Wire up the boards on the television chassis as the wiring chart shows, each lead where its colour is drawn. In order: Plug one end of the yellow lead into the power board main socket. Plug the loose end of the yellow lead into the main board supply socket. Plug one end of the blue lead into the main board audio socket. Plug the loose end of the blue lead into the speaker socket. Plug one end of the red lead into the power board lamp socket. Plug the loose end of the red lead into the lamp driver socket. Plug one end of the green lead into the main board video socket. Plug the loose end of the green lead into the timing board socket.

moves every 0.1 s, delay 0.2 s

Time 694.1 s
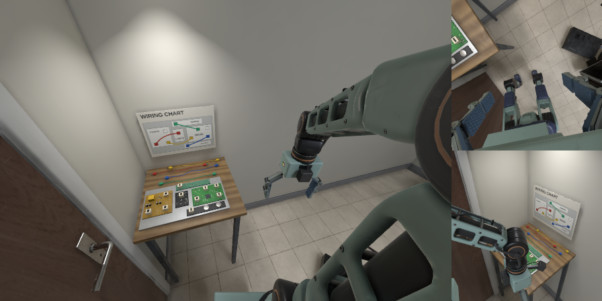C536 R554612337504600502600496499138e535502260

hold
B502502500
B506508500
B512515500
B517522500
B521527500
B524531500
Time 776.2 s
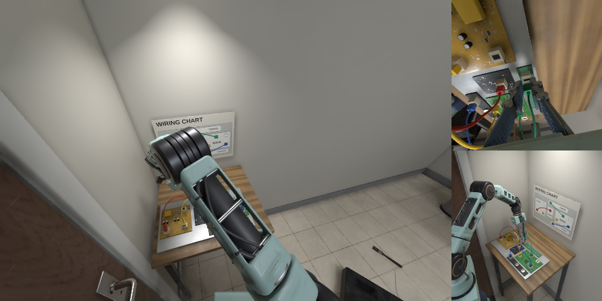C536 R458659372536593512472498596017e478545311

R500512500
R501513500
R501516500
R501514500
R501511500
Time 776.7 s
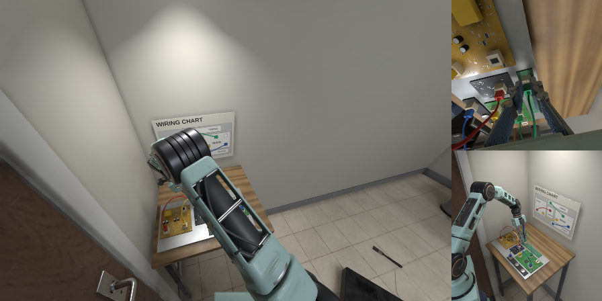C536 R458664372534593513472497596017e477547313

R501506500
R500502500
R500501500
hold
hold
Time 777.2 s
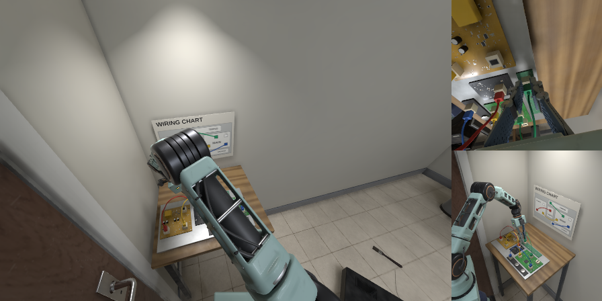C536 R458664372534593513472497596017e478546312

R500501500500500501523
hold
hold
hold
hold
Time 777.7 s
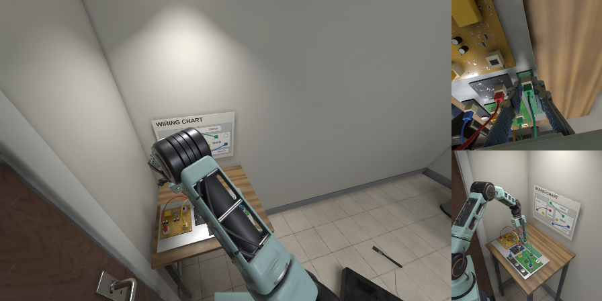C536 R458664372533593513472497596035e478546312

hold
R498494500
R496483499
R493473498
R492466498
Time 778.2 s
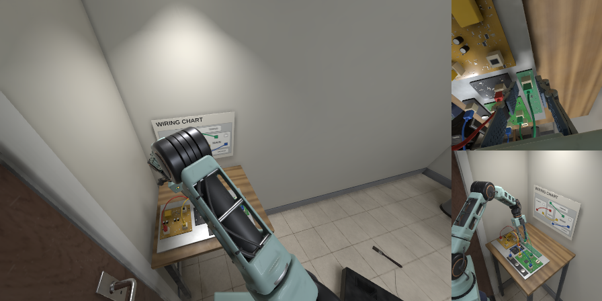C536 R458661371533593513472497596040e479544311

R490460498
R489456497
R489454496
R489453497
R489457498
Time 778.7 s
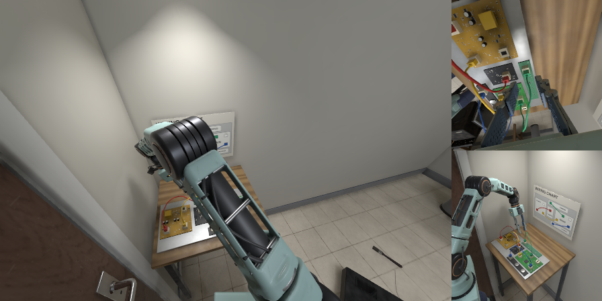C536 R452638370533593513472496596040e482536306

R492467498499501499500
R495479498
R498491499
hold
hold
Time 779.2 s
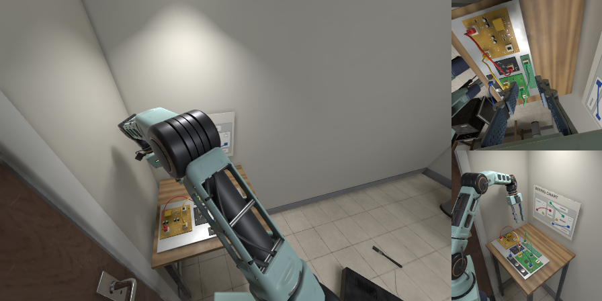C536 R448622369534593513472497596040e483533304

hold
hold
hold
hold
hold
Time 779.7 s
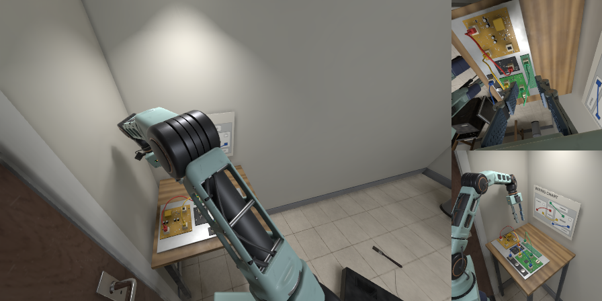C536 R448622369534593512472497596040e483533304

hold
hold
hold
hold
hold
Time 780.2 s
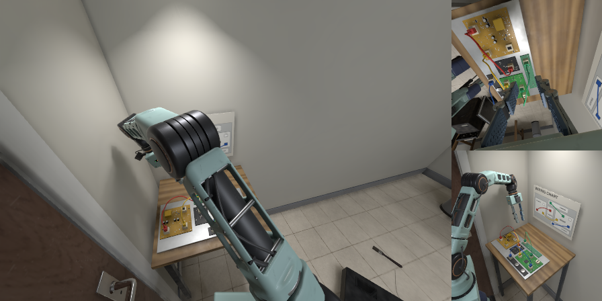C536 R448622369534593512472497596040e483533304

done
